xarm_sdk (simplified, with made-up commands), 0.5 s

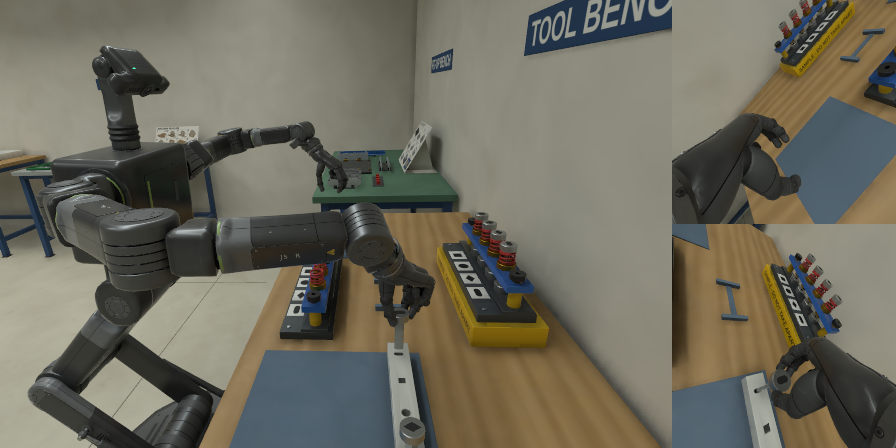R 646 -272 965, 0 0 -100, 68 73 0, 25, tips 14 27 124, 24 69 125, 6 67 125, -10 42 56, -22 41 51. L 456 417 1022, 0 0 -100, -96 29 0, 50, tips 15 -14 124, 24 -80 125, 6 -80 125, -10 -40 66, -21 -39 60. Base. Camera 591 -853 1359, -9 93 -35, 100 8 -4
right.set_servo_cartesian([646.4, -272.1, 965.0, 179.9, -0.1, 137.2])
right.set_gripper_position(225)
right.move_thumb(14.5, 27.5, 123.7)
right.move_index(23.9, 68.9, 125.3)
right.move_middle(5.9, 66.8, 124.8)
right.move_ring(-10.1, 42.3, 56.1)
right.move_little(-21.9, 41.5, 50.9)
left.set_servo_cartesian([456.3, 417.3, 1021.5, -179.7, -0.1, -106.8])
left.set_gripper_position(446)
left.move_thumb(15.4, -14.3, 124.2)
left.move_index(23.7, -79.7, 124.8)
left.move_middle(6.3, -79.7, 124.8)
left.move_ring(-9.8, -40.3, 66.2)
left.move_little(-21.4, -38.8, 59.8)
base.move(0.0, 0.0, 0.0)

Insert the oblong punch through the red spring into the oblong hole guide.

right.set_servo_cartesian([602.2, -231.6, 1001.8, 180.0, 0.1, 116.6])
right.set_gripper_position(95)
right.move_thumb(17.4, 52.1, 115.1)
right.move_index(21.7, 53.0, 121.0)
right.move_middle(5.8, 54.8, 120.5)
right.move_ring(-10.6, 41.8, 56.8)
right.move_little(-21.6, 41.5, 50.7)
left.set_servo_cartesian([455.8, 417.1, 1021.8, -179.7, 0.0, -106.8])
left.set_gripper_position(444)
left.move_thumb(15.4, -14.0, 124.2)
left.move_middle(6.3, -79.8, 124.7)
left.move_little(-21.6, -38.8, 59.6)
